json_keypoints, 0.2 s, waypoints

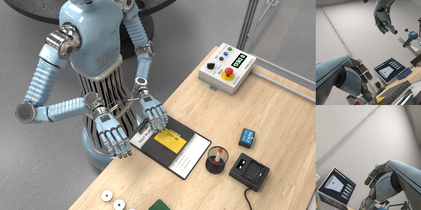R 519 -370 203, 64 -30 -71, 64 -30 71, 71, tips 16 46 128, 24 133 127, 6 133 127, -11 133 122, -27 136 107. L 498 -154 53, 61 -38 -69, -59 36 -72, 71, tips 18 -47 128, 25 -134 128, 7 -134 127, -11 -135 123, -28 -137 107. Camera 932 -711 1189, -35 47 -81, 81 59 -1
{"right": {"points": [442.3, -333.8, 288.0, 489.9, -356.1, 171.0, 548.1, -383.0, 234.9], "thumb": [16.4, 45.6, 127.7], "index": [24.4, 132.6, 127.3], "middle": [6.4, 132.7, 127.0], "ring": [-11.1, 133.2, 122.2], "little": [-27.1, 135.6, 106.7]}, "left": {"points": [424.5, -109.0, 136.4, 471.2, -138.0, 20.4, 524.9, -170.9, 85.8], "thumb": [17.6, -46.7, 127.8], "index": [25.0, -134.0, 127.8], "middle": [6.6, -133.9, 127.5], "ring": [-11.2, -134.7, 123.0], "little": [-27.7, -137.1, 106.8]}}

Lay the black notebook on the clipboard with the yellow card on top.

{"right": {"points": [442.6, -334.2, 287.7, 490.0, -356.5, 170.6, 548.4, -383.5, 234.6], "thumb": [16.3, 46.2, 127.6], "index": [24.4, 132.8, 127.3], "middle": [6.5, 132.9, 127.0], "ring": [-11.1, 133.8, 122.3], "little": [-27.1, 135.7, 106.6]}, "left": {"points": [424.4, -109.5, 135.4, 472.9, -139.5, 21.8, 522.7, -170.2, 82.3], "thumb": [17.9, -46.1, 125.2], "index": [24.9, -135.4, 127.6], "middle": [6.6, -135.3, 127.3], "ring": [-11.1, -136.0, 122.8], "little": [-27.7, -139.0, 106.0]}}
